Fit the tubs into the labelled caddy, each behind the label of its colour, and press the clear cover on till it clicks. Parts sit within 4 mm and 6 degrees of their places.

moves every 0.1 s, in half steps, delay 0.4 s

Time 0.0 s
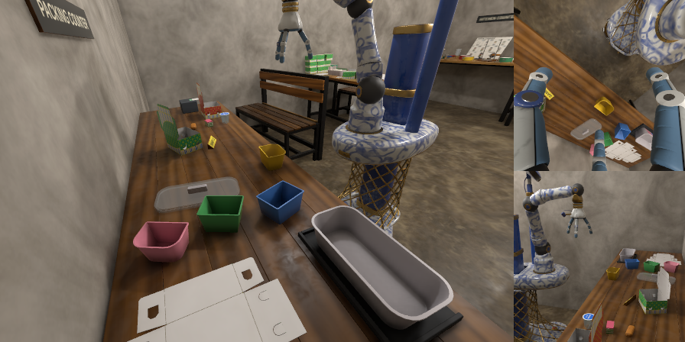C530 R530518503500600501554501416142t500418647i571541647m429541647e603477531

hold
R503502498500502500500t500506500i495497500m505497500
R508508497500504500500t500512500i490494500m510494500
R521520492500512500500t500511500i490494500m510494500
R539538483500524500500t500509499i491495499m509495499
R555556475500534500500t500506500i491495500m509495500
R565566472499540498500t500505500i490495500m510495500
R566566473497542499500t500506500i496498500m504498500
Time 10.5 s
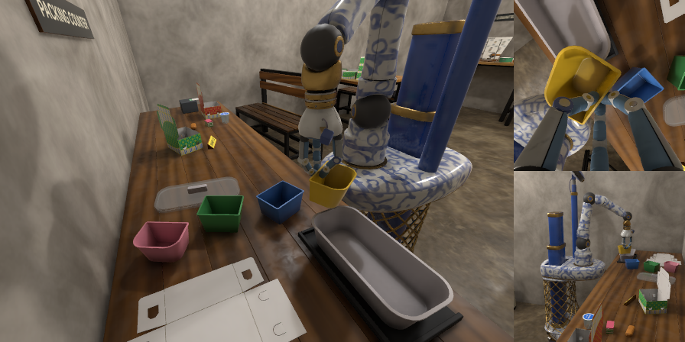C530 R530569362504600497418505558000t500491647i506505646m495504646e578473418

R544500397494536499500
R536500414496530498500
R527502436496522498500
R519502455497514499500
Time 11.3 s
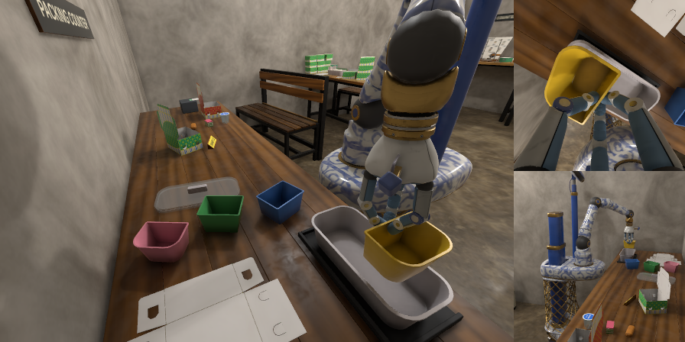C530 R549569317502600492460508591000t500491647i506505646m495504646e586482390

hold
hold
R500508500496500500500
R499520498493498500500
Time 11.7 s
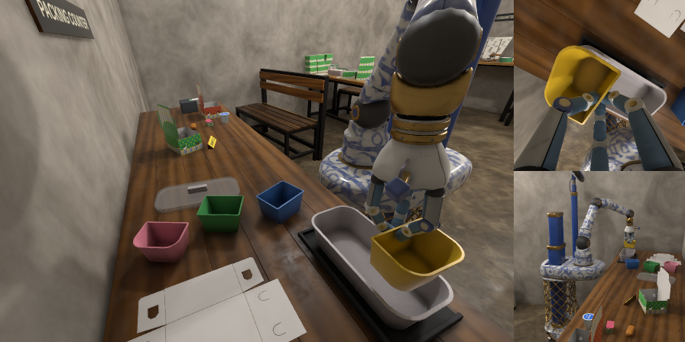C530 R550569314503600492462509592000t500491647i506505646m495504646e587483388

R499534498494496499500e503504493
R499546498494496499500
R500552500
R499556503
R500552500
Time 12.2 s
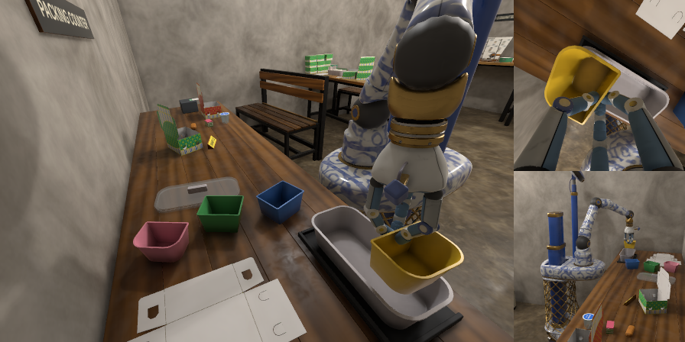C530 R550570314503599490462510592000t500491647i506505646m495504646e586483388

R500542500
R501530502
R500520500
R500512500
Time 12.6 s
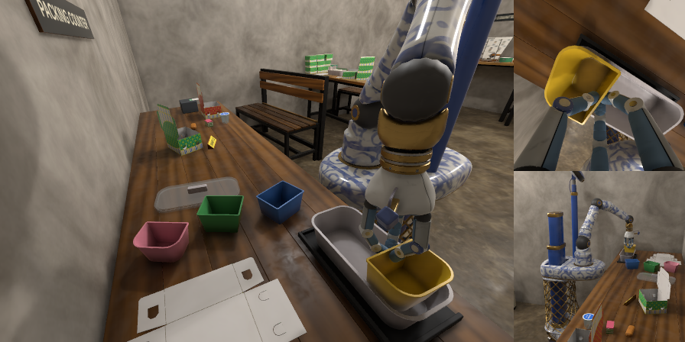C530 R550582314504599487460514591000t500491647i506505646m495504646e586485385

hold
R500502500
hold
hold
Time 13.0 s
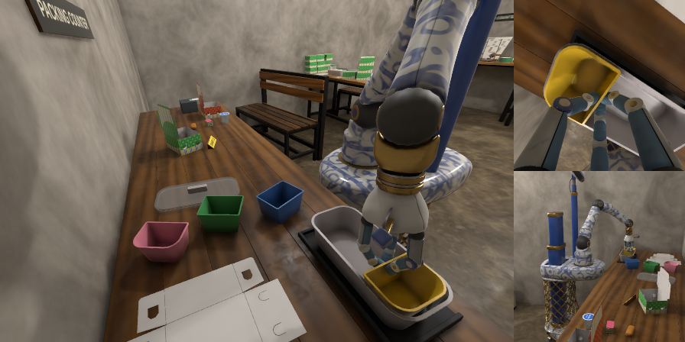C530 R550589314504599487460514591000t500491647i506505646m495504646e586487382

hold
R504502502493502500500
R509504506488502500500
R509502506489502502500
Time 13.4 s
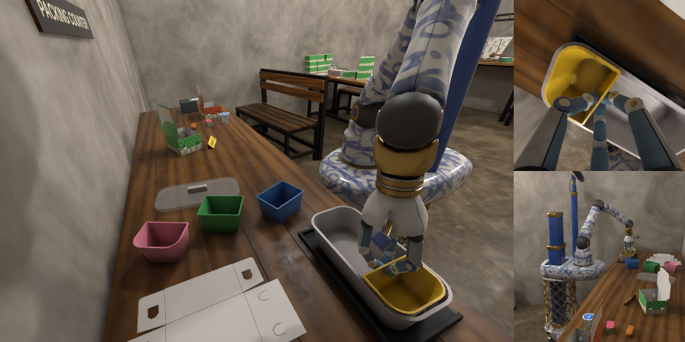C530 R550590314504599487460514591000t500491647i506505646m495504646e586487381

R507500503493502500500
R503500501497500499500
hold
hold
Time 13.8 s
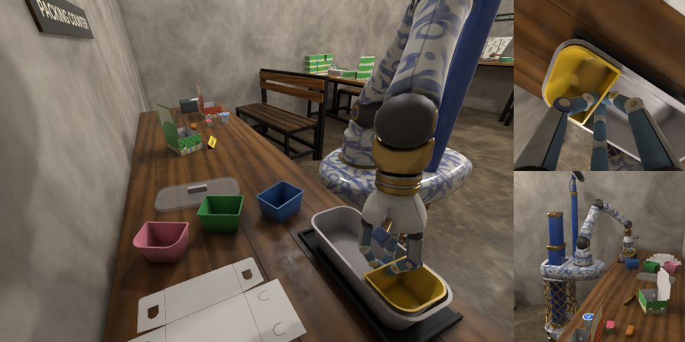C530 R551591314503598481461518590000t500491647i506505646m495504646e586486383

R500498500t500509496i491494495m509494494
Rt500503498i497498498m503498498
Rt500499500i501500500m499500500
Rt500499500i501501500m499500500
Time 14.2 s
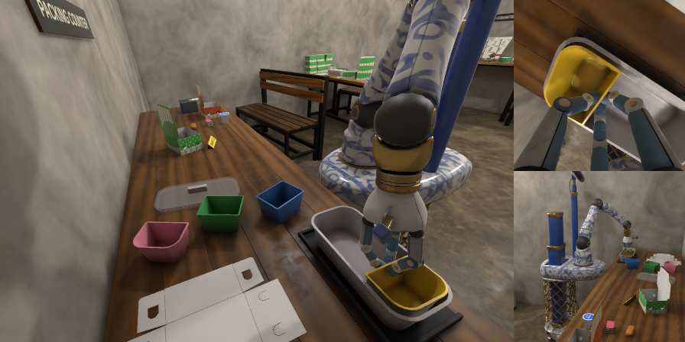C530 R552591314503598479461520590000t500491647i506505646m495504646e586485385

Rt500499500i502501500m498501500
R500496500t500498500i502501500
R500490500t500495499i505502500m494503500
R500478500t500490499i510505500m489506500
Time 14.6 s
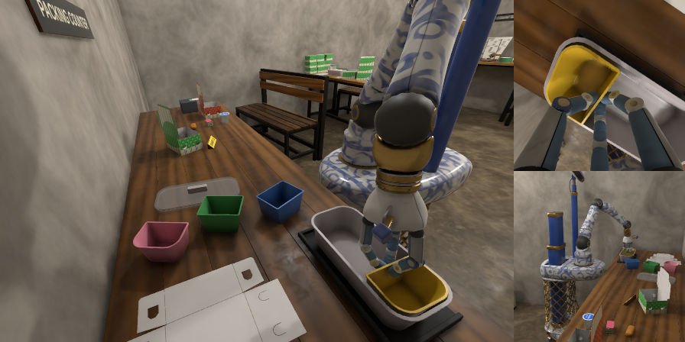C530 R552590314503598480461520590002t500490647i507505646m494505647e586484385

R498458501t500486499i514507500m485508500
R492442503499496503500t500483500i517509501m484509500
R475446509500482504500i512506501m488506500
R454462517501468509500
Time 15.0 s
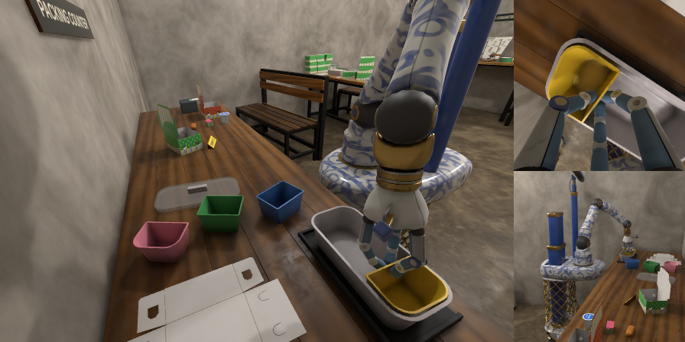C530 R552589314503598480461520590010t500486647i511507646m490507646e586484385

R423480524501450513500
R401492533502434518500i501501500
R384500537504424521500
R381500539504418521500
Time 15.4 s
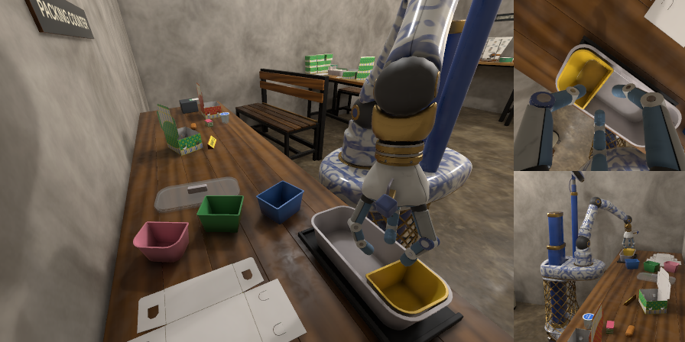C530 R548578315503598480453519586047t500468647i527515647m474516646e585481390

R379500540504416521500
R377500541505418523500
R379500540505418523500e444518490
R377500541506416522500
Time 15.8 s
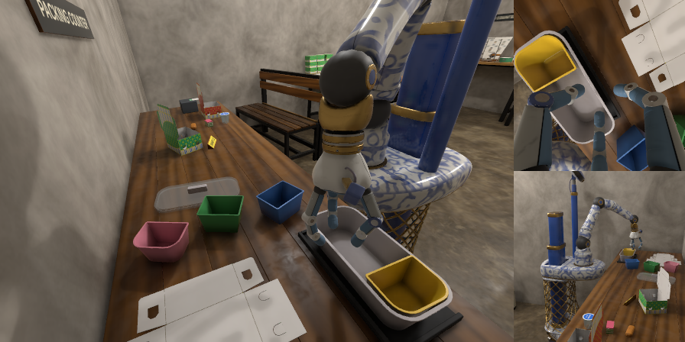C530 R526577323499598482416509553050t500467647i528516647m472516646e577482391

R377500541508416521500
R377500541508416521500
R381500539510416520500
R379500540510418520500
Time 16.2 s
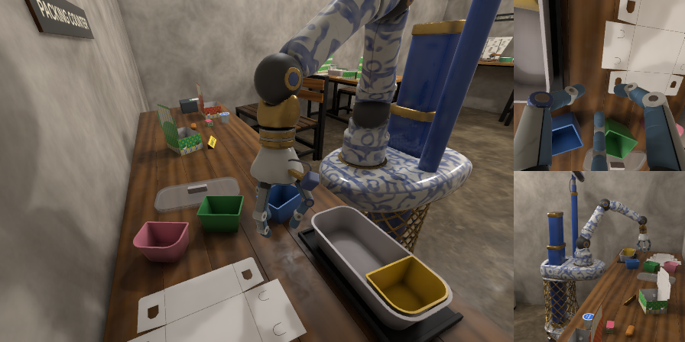C530 R500577331495598483400494495050t500467647i529517647m472517646e564485390

R382500538510420520500
R388498536512424519500
R400498532511432517500
R415500527508442514500
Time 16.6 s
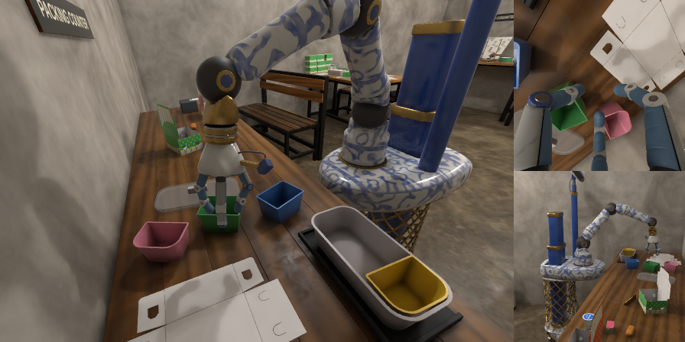C530 R477577339492599485419485443050t500467647i529517647m472517646e548491390

R437500520506456510500
R456500513504470507500
R476500508503484505500
R490500504502492503500
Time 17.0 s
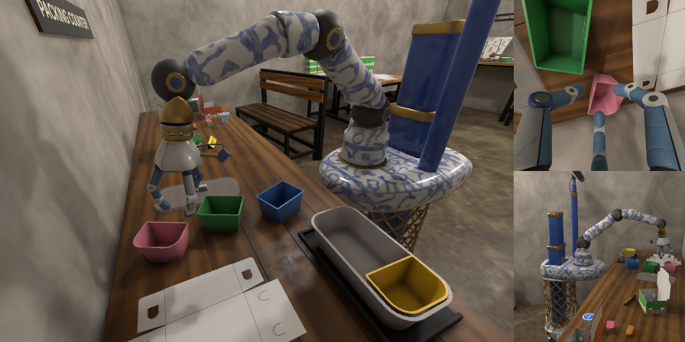C530 R451577348487598487468484407050t500467647i529517647m472517646e532502392

R497498499
hold
R500500500
hold
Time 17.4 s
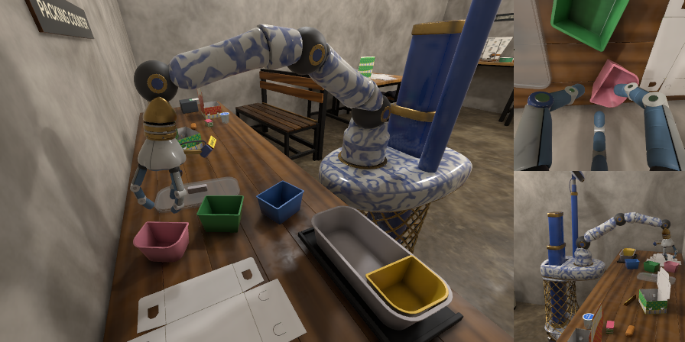C530 R443577351486598488488486402050t500467647i529517647m472517646e525509394

R500502500t500503500i497498500m502499500
R500514496500498500500t500505500i495497500m504498500
R496530490t500505500
R494542490500496500500t500505500i495497500m504498500
R494546490500496500500t500505500i495497500m504497500
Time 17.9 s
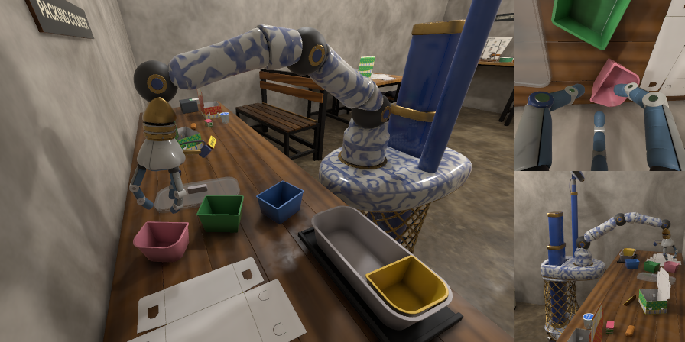C530 R442577351485598488489486402050t500467647i529517647m472516646e525509394

R495542492t500505500i495497500m504497500
R496536493t500505500i495497500m504497500
R497526495t500505500i495497500m504498500
R498520497t500505500i495497500m504498500
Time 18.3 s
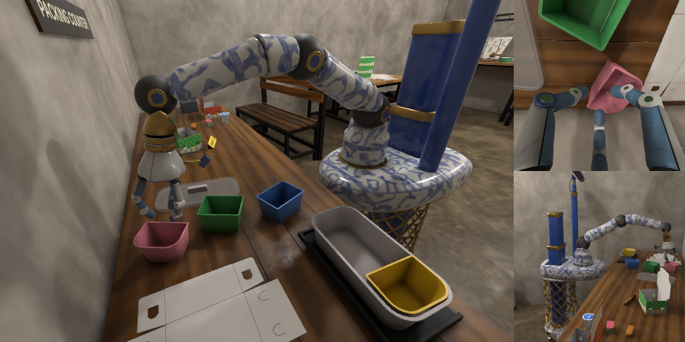C530 R441584349486598488491486401038t500473647i523513647m476514646e523512393

Rt500505500i495497500m504498500
Rt500505500i495497500m504498500
Rt500505500i495497500m504498500
Rt500505500i495497499m504498500
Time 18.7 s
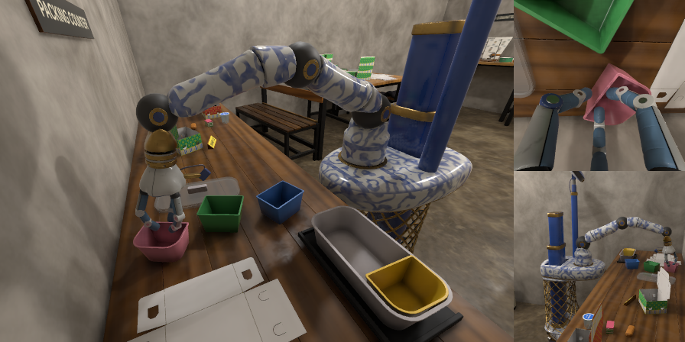C530 R441591347486598488491486401026t500480647i517510647m481511647e521516392

Rt500505500i495497499m504497500
Rt500505500i495497500m504497500
Rt500505500i496497500m504497500
Rt500500499i501500500m505498500
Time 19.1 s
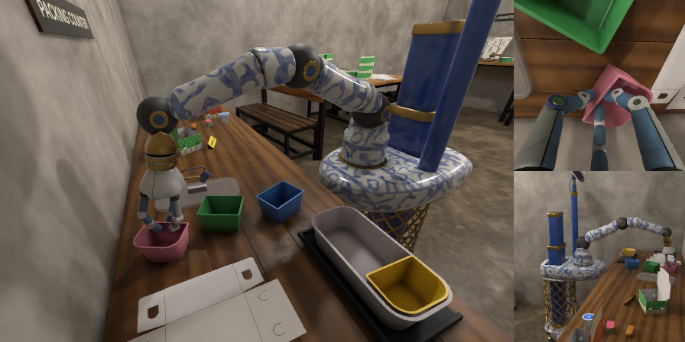C530 R440592347486598487491486401015t500485647i512507647m484509647e521516391

Rt500499499i501500499m505497499
Rm505497499
Rm505497500
Rt500503499i497498498m503498498
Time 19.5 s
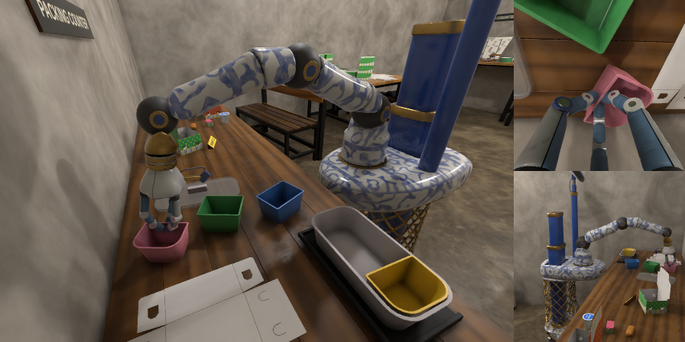C530 R440592347486598487491486401005t500490647i507505648m489506647e521516391

Rt500507497i491495495m507495495
Rt500511494i487492492m511493491
Ri487492492m512493492
R500492500t500510495m512493492
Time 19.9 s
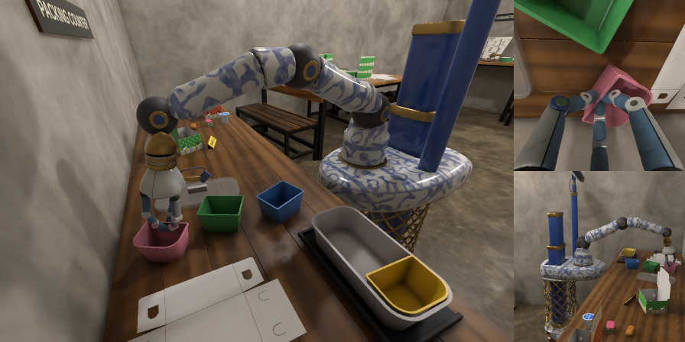C530 R440592347486598487491486401004t500488647i509505647m494504647e521516391

R500478500
R504452500500502500500
R512428500501508497500
R533418496500524496500
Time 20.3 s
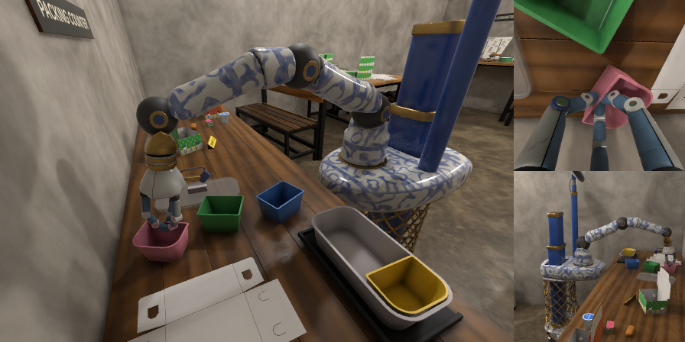C530 R440592347486598488491486401000t500490646i506504646m495504646e521516391

R555420494500542493500
R581440490500560488500e565442483
R600464487499574487500
R609484486502580487500
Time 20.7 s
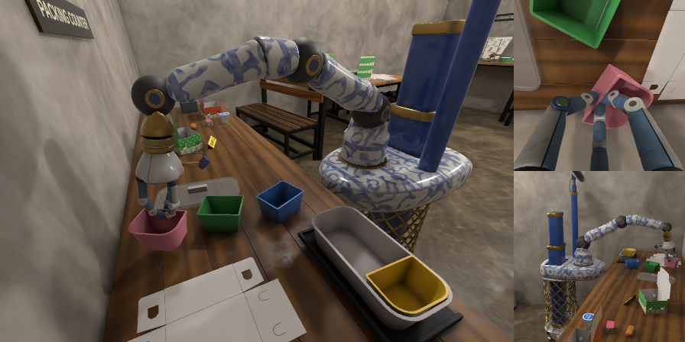C530 R442580347486598488486486402000t500490646i506504645m495504646e523514392

R614494486502584487500
R613500484503586489500
R614500486504584491500
R612500487506584491500
